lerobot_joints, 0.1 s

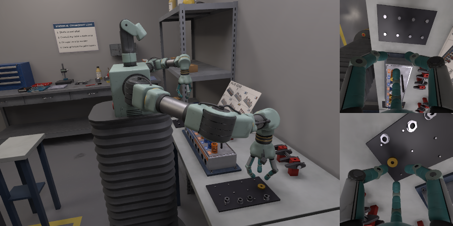R joints 79 59 -93 92 -123 92 67, 495 -386 74, -1 0 -100, -50 87 1, 40, tips 0 -28 146, 24 14 146, -24 14 146. L joints 91 73 -83 124 -126 119 47, 377 357 224, 0 0 -100, 82 57 0, 41, tips 0 28 146, 25 -14 146, -25 -14 147. Torso joints 456. Base. Camera 34 -1056 625, 15 93 -34, 98 -18 -6
{"right_j1.pos": 78.7, "right_j2.pos": 58.6, "right_j3.pos": -93.4, "right_j4.pos": 91.6, "right_j5.pos": -123.5, "right_j6.pos": 92.2, "right_j7.pos": 66.5, "right_grip.pos": 28, "right_thumb_x.pos": 0.0, "right_thumb_y.pos": -27.7, "right_thumb_z.pos": 146.1, "right_index_x.pos": 24.0, "right_index_y.pos": 14.0, "right_index_z.pos": 146.3, "right_middle_x.pos": -24.0, "right_middle_y.pos": 14.0, "right_middle_z.pos": 146.3, "left_j1.pos": 90.9, "left_j2.pos": 72.6, "left_j3.pos": -82.7, "left_j4.pos": 124.1, "left_j5.pos": -125.5, "left_j6.pos": 118.8, "left_j7.pos": 46.6, "left_grip.pos": 29, "left_thumb_x.pos": 0.0, "left_thumb_y.pos": 27.9, "left_thumb_z.pos": 146.1, "left_index_x.pos": 24.6, "left_index_y.pos": -14.5, "left_index_z.pos": 146.2, "left_middle_x.pos": -24.7, "left_middle_y.pos": -14.2, "left_middle_z.pos": 146.7, "t1.pos": 456.3, "forward.pos": 0.0, "left.pos": 0.0, "turn_left.pos": 0.0}

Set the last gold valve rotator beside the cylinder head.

{"right_j1.pos": 77.2, "right_j2.pos": 58.1, "right_j3.pos": -93.2, "right_j4.pos": 88.2, "right_j5.pos": -123.1, "right_j6.pos": 90.1, "right_j7.pos": 64.7, "right_grip.pos": 28, "right_thumb_x.pos": 0.0, "right_thumb_y.pos": -27.8, "right_thumb_z.pos": 146.1, "right_index_x.pos": 23.2, "right_index_y.pos": 13.6, "right_index_z.pos": 146.1, "right_middle_x.pos": -23.6, "right_middle_y.pos": 13.9, "right_middle_z.pos": 146.2, "left_j1.pos": 90.9, "left_j2.pos": 72.7, "left_j3.pos": -82.7, "left_j4.pos": 124.2, "left_j5.pos": -125.5, "left_j6.pos": 118.8, "left_j7.pos": 46.6, "left_grip.pos": 29, "left_thumb_x.pos": 0.0, "left_thumb_y.pos": 27.1, "left_thumb_z.pos": 146.1, "left_index_x.pos": 24.2, "left_index_y.pos": -14.3, "left_index_z.pos": 146.1, "left_middle_x.pos": -24.7, "left_middle_y.pos": -14.1, "left_middle_z.pos": 146.8, "t1.pos": 456.3, "forward.pos": 0.0, "left.pos": 0.0, "turn_left.pos": 0.0}
